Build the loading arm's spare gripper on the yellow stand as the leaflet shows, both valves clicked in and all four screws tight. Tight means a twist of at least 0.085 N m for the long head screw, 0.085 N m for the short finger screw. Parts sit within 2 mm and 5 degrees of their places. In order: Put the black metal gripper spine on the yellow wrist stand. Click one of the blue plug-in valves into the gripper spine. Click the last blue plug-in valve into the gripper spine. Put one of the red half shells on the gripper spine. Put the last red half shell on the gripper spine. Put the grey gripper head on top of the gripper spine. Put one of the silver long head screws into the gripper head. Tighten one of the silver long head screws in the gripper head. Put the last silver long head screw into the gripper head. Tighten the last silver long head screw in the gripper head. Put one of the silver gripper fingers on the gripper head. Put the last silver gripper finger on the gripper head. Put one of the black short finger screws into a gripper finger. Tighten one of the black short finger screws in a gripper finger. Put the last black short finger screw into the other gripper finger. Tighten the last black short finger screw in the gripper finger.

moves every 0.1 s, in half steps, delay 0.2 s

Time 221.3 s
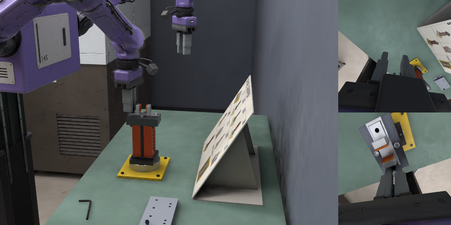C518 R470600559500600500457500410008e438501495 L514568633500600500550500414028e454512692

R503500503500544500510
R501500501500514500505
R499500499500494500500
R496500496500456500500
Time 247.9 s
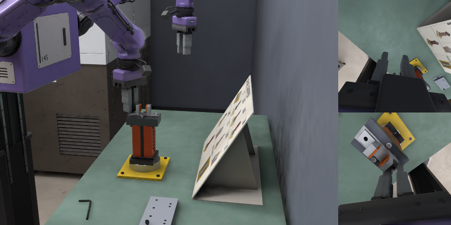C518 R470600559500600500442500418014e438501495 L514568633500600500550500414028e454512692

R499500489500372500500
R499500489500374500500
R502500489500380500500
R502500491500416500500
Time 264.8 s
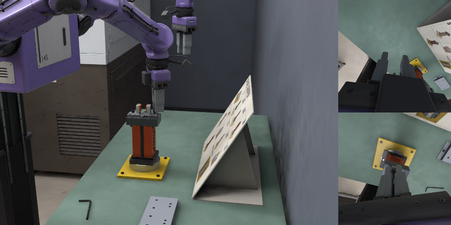C518 R492599556501600501533500406008e443507498 L514568633500600500550500414028e454512692

R501502496500536500500
R501502493500570500500
R499500489500596500500
R499500489500602500500e494488503
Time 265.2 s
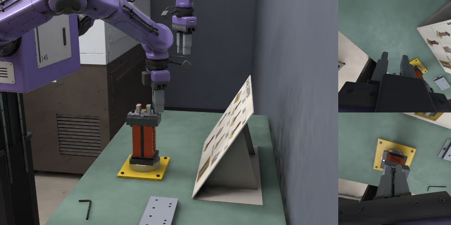C518 R492599555501600501523500403008e443507498 L514568633500600500550500414028e454512692

R497500489501604501500e493484505
R497500489501604501500e493486505
R494500489499604501500
R492500490499598501500
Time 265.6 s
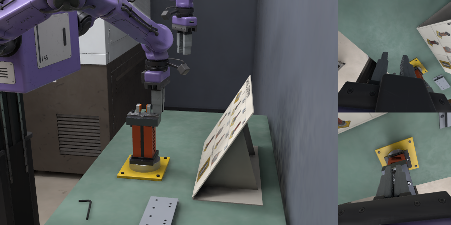C518 R492599554501600501463501407008e442506498 L514568633500600500550500414028e454512692

R495500493499568501500
R497500497500536500510
R499500499500510500505
hold
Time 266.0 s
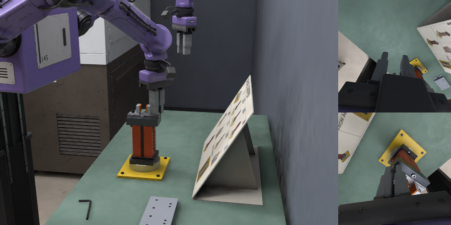C518 R491599552501600500422501438008e441504498 L514568633500600500550500414028e454512692

hold
hold
hold
R503500503499458501500
R506502505499416501500
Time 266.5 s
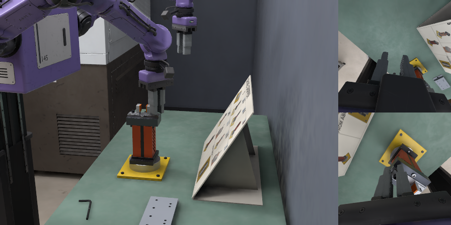C518 R491599552501600500420501440013e441504498 L514568633500600500550500414028e454512692

R508502510499384501500
R505502513500374500500
R504500514500372500500
R499500513500372500500e506508503
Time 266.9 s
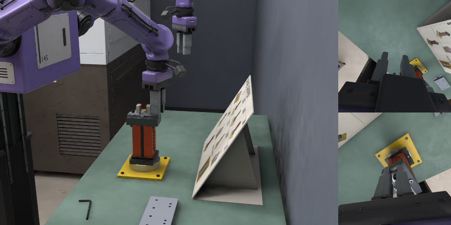C518 R492599553500600500458500409013e442506498 L514568633500600500550500414028e454512692

R496498513500374500500e504504504
R495500512500380500500e503502503
R496500507500416500500
R497500503500456500487
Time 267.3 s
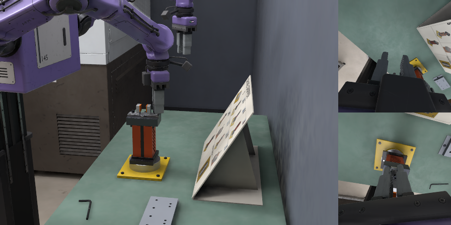C518 R492599556500600500533500406013e443507499 L514568633500600500550500414028e454512692

hold
hold
hold
R499500499500508500500
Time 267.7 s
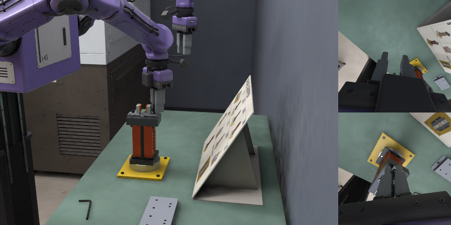C518 R492599556500600500558500419009e443508499 L514568633500600500550500414028e454512692

R501500496500544500500
R502500491500584500500
R502500489500614500500
R501500487500624500500
R498500487500626500500e493486502
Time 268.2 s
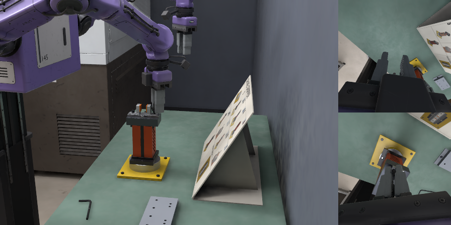C518 R492599556500600500539500408009e443508499 L514568633500600500550500414028e454512692

R495500487500626500500
R494498489500626500500
R492498490500620500500
R493498493500584500500
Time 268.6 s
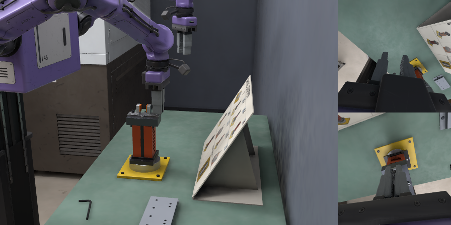C518 R492599554500600500465500406009e442506498 L514568633500600500550500414028e454512692

R496498496500544500510
R499498499500514500505
hold
hold
